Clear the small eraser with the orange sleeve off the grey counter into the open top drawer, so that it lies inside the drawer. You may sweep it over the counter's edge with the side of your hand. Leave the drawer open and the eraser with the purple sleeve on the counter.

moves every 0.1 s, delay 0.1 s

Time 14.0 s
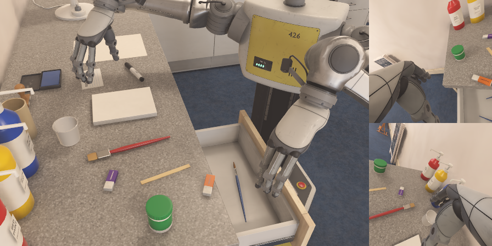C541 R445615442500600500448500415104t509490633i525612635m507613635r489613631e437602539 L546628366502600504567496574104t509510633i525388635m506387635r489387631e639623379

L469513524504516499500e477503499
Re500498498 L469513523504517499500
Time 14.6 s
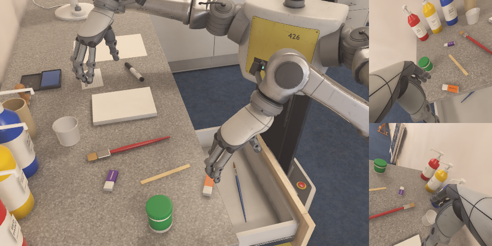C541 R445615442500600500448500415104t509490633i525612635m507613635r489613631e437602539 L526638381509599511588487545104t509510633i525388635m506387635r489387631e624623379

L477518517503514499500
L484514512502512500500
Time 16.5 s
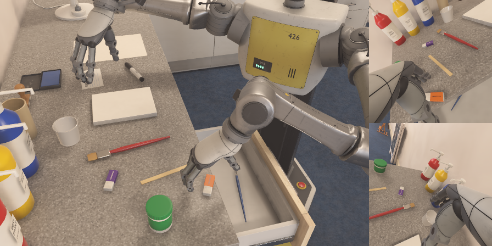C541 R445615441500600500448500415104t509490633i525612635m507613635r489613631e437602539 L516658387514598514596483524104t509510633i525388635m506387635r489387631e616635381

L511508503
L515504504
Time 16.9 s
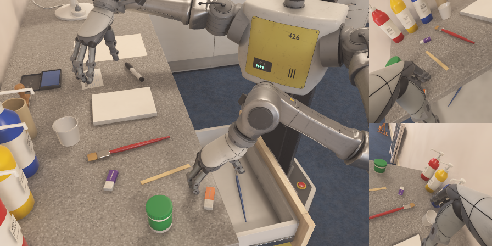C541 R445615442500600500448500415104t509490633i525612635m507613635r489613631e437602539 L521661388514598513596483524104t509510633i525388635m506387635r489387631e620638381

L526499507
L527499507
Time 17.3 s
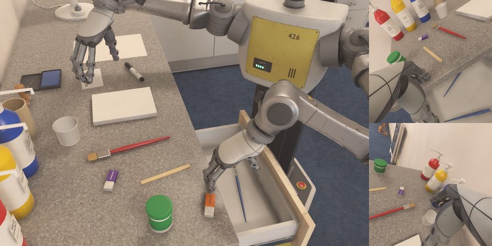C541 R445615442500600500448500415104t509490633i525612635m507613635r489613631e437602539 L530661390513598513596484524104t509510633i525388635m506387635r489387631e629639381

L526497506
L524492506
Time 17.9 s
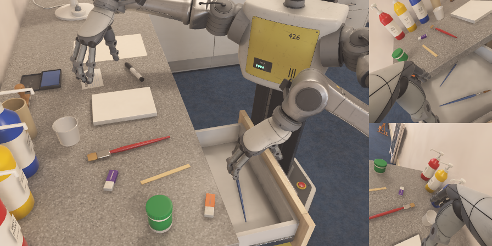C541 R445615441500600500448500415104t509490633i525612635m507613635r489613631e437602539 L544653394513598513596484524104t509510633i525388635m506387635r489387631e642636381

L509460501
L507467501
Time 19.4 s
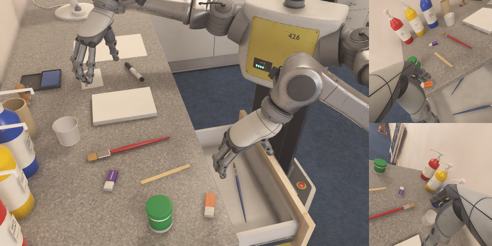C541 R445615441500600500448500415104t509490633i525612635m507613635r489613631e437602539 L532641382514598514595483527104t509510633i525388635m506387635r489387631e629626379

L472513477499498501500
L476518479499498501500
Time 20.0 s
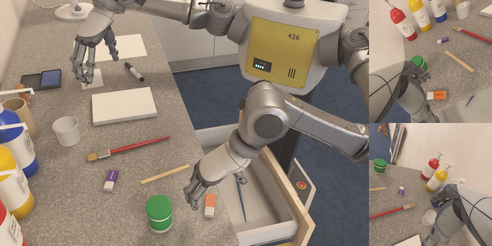C541 R444616442500600500448500415104t509490633i525612635m507613635r489613631e437602539 L518653371513598514594483530104t509510633i525388635m506387635r489387631e617630381

L505515503
L510509505
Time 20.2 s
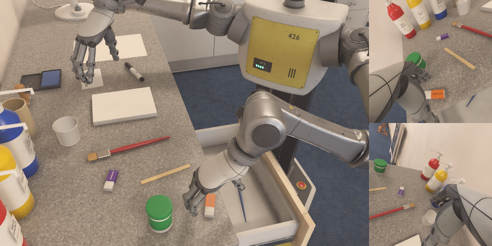C541 R445615442500600500448500415104t509490633i525612635m507613635r489613631e437602539 L517658370513598514594483530104t509510633i525388635m506387635r489387631e618633381

L514505506
L516501508
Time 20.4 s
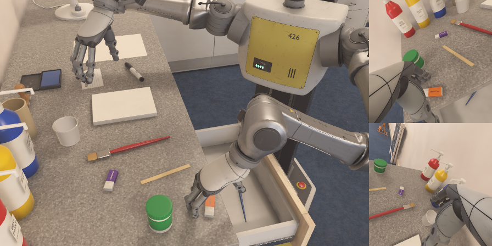C541 R444615442500600500448500415104t509490633i525612635m507613635r489613631e437602539 L519661371513598514594484530104t509510633i525388635m506387635r489387631e620635381

L520500511
L523499513
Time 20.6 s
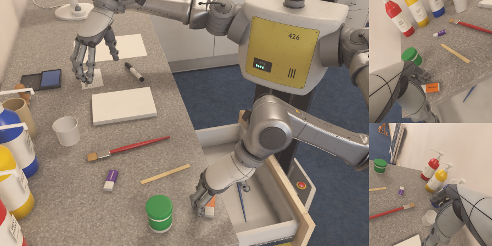C541 R445615442500600500448500415104t509490633i525612635m507613635r489613631e437602539 L522661373513598514594484530104t509510633i525388635m506387635r489387631e623636381

L527499514
L529499514
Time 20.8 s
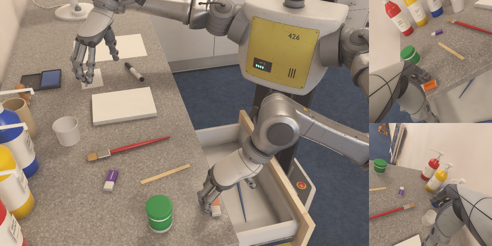C541 R445615442500600500448500415104t509490633i525612635m507613635r489613631e437602539 L527661376512598513594484530104t509510633i525388635m506387635r489387631e628637381

L527499513
L524497513
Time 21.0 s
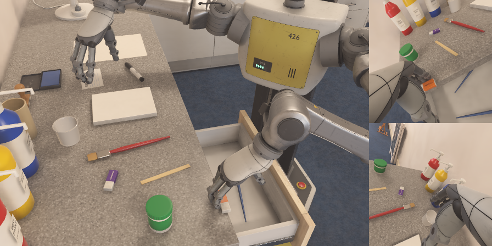C541 R445615442500600500448500415104t509490633i525612635m507613635r489613631e437602539 L533661379512598513594484530104t509510633i525388635m506387635r489387631e634638381

L521492512
L518485511
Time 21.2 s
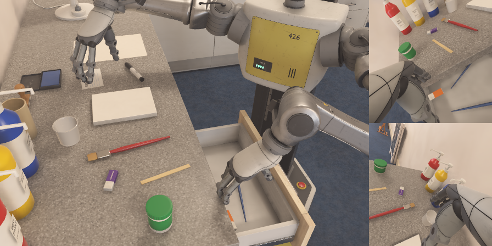C541 R445615442500600500448500415104t509490633i525612635m507613635r489613631e437602539 L538661382512598513594484530104t509510633i525388635m506387635r489387631e638638381

L514474509
L512465508
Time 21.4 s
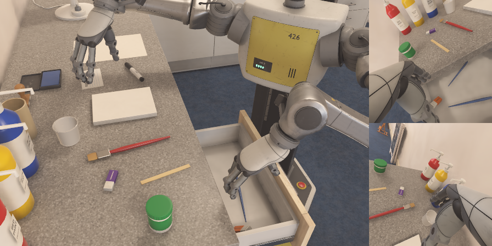C541 R445615441500600500448500415104t509490633i525612635m507613635r489613631e437602539 L542658384512598513594484530104t509510633i525388635m506387635r489387631e642637381

L510460506
L508461505
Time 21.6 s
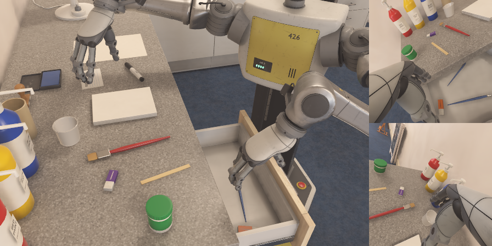C541 R445615441500600500448500415104t509490633i525612635m507613635r489613631e437602539 L544651386512598513594484530104t509510633i525388635m506387635r489387631e643632380

L505468502
L504477501
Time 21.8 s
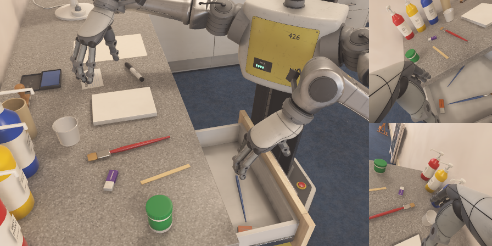C541 R445615442500600500448500415104t509490633i525612635m507613635r489613631e437602539 L546643387512598513594484530104t509510633i525388635m506387635r489387631e643627380

L502488501
hold
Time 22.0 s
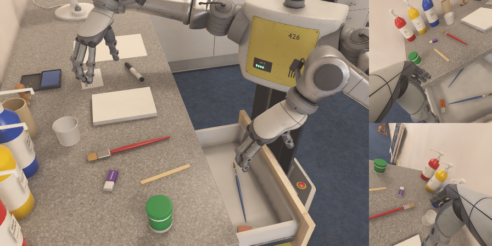C541 R445615442500600500448500415104t509490633i525612635m507613635r489613631e437602539 L546638387512598514594484530104t509510633i525388635m506387635r489387631e642624379

hold
hold
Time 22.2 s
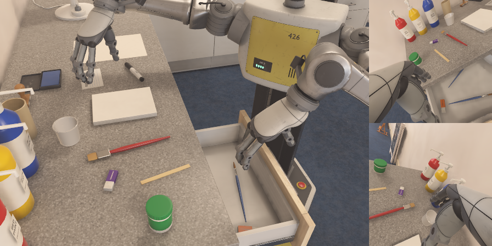C541 R445615442500600500448500415104t509490633i525612635m507613635r489613631e437602539 L546637387513598514594484530104t509510633i525388635m506387635r489387631e642623379

hold
hold
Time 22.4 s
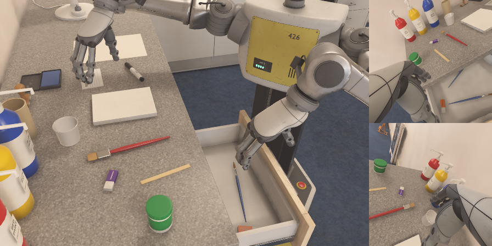C541 R445615441500600500448500415104t509490633i525612635m507613635r489613631e437602539 L546637387513598514594484530104t509510633i525388635m506387635r489387631e642623379

hold
hold
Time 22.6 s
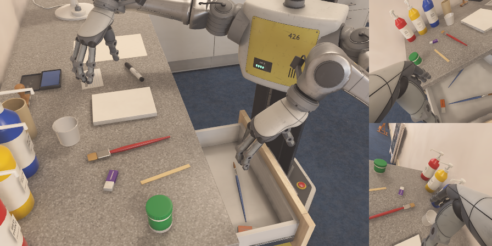C541 R445615441500600500448500415104t509490633i525612635m507613635r489613631e437602539 L546637387513598514594484530104t509510633i525388635m506387635r489387631e642623379

hold
hold
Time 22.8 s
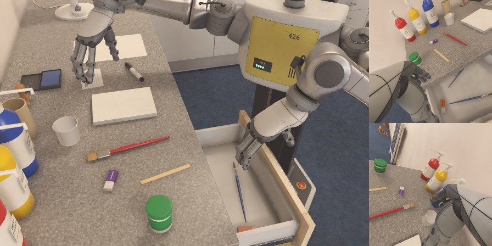C541 R445615442500600500448500415104t509490633i525612635m507613635r489613631e437602539 L546637387513598514594484530104t509510633i525388635m506387635r489387631e642623379

done
